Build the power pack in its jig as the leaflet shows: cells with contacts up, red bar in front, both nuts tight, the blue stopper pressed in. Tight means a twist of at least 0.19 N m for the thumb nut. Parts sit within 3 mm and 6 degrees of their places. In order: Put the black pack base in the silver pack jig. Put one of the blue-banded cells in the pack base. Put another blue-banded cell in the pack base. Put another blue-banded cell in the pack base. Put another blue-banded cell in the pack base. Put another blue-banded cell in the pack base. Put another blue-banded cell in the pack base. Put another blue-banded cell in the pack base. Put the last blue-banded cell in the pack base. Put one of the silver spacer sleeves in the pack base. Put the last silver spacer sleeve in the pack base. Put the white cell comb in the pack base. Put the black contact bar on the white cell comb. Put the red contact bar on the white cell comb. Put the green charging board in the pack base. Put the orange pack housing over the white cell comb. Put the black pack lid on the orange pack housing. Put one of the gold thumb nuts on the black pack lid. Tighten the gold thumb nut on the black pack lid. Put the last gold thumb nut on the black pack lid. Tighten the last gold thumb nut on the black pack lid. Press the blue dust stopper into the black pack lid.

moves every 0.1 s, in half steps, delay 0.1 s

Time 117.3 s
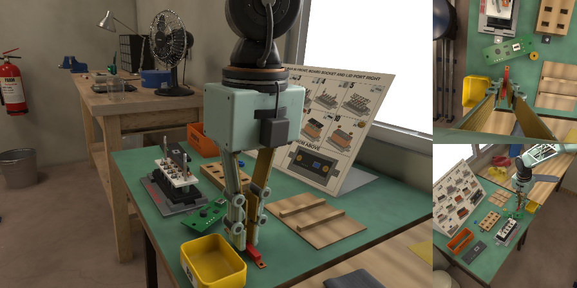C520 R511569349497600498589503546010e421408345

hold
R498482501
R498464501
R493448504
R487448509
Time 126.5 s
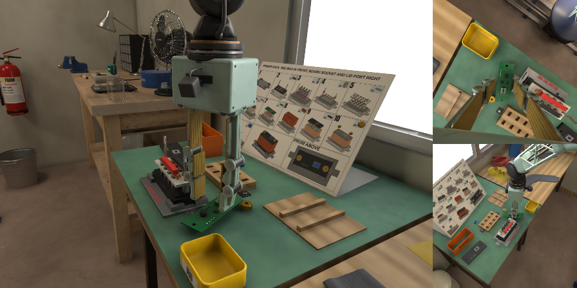C520 R495562368503600498421503561055e413395358

R499520498
R502520499
R502518499
R502518499
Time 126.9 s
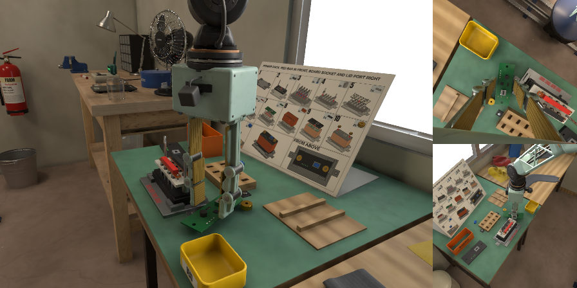C520 R495565368503600498421503561055e414397358

R499510498
hold
hold
R500500500
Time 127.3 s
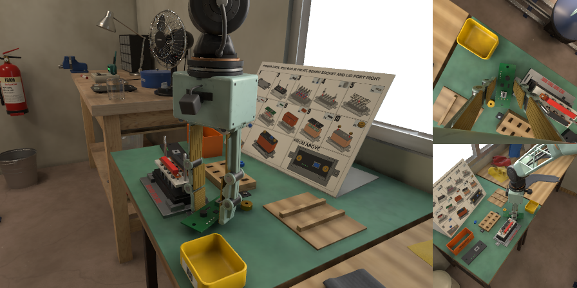C520 R495568367502600498421503561055e415399358

R500502500500500500484
hold
hold
hold
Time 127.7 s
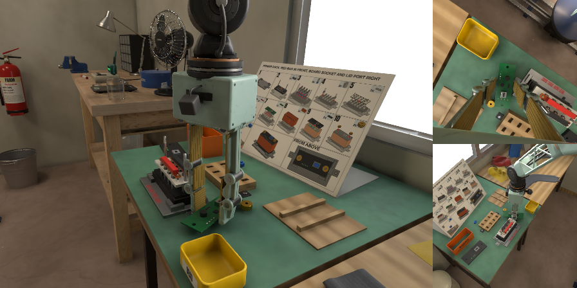C520 R495568367503600498421503561051e415399358

hold
hold
hold
R500500500500500500490
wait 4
R500482500
R500466500
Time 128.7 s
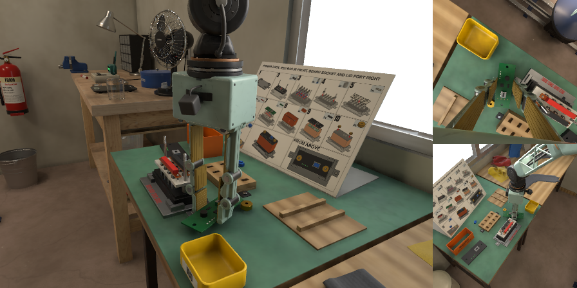C520 R495568367503600498421503561046e415399358

R500452500
R500452500
R500448500
R500450500
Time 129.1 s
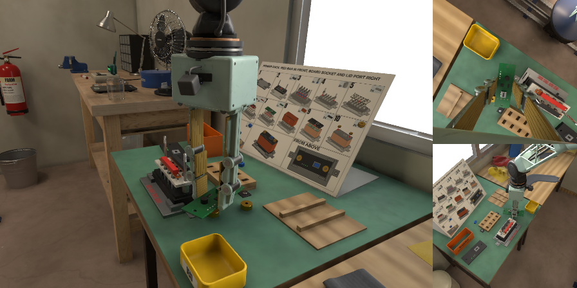C520 R495559367503600498421503561046e412394357

R498458501501508502500
R497466504501518502500
R497470506500528500500
R494468510500532500500
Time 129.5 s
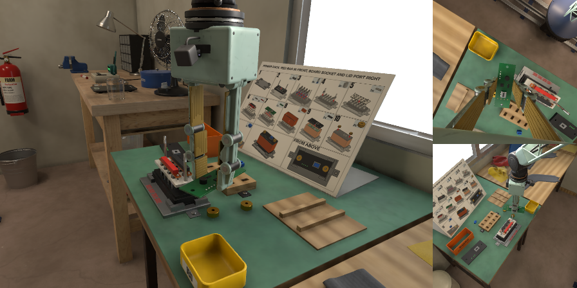C520 R494550368503600499425503566046e408388357

R493466508500534500500
R494466506501536502500
R493468504501538502500
R494468506501536502500
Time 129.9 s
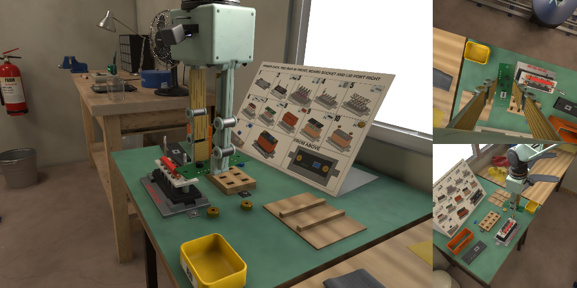C520 R493543370503600498444503583046e404384357

R492474511498536501500
R491478514498536501500
R488484516500536500500
R486488516501536502500
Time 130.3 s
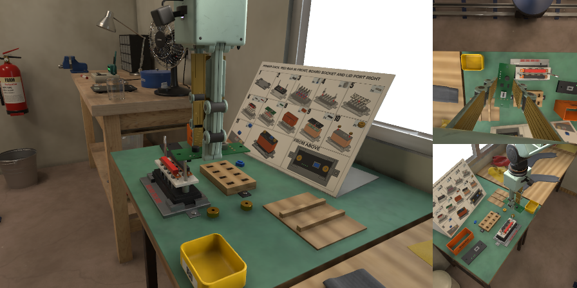C520 R492537372502600497469503595046e401380358

R485494519501536502500
R484498522501536502500
R483500523500536500500
R483500523500536500500
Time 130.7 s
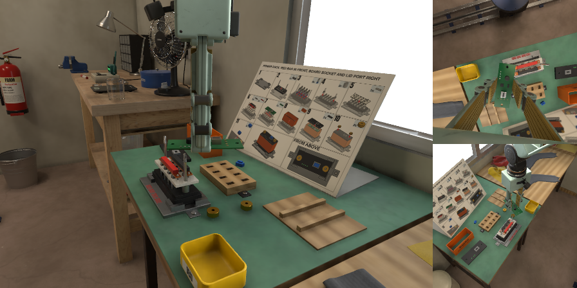C520 R489536376501600497496503600046e399378360

R483500523500536500500
R483500523501536502500
R482498526501536502500
R483498523501536502500
